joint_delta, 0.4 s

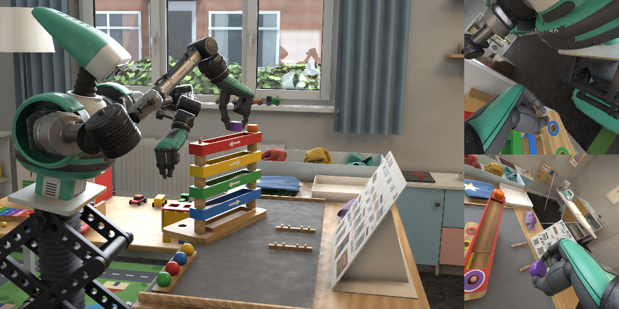R joints 106 40 -60 100 83 -89 24, 524 -94 354, 0 0 -100, 82 57 0, 15, tips 15 25 124, 16 67 126, 7 45 63, -10 43 56, -22 42 51. L joints 111 57 -93 134 119 -59 -43, 299 35 180, 5 -1 -100, 39 92 0, 0, tips 15 -36 125, 16 -57 125, 6 -44 75, -10 -41 66, -22 -40 60. Torso joints 186. Base. Camera 731 -1541 549, -14 97 -19, 99 15 1

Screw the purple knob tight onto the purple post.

R499499499498499501499485t501509498i501491498m500500500r500500500l500500500 L431456423510372584519500i500500500m500500500r500500500l500500500 T502
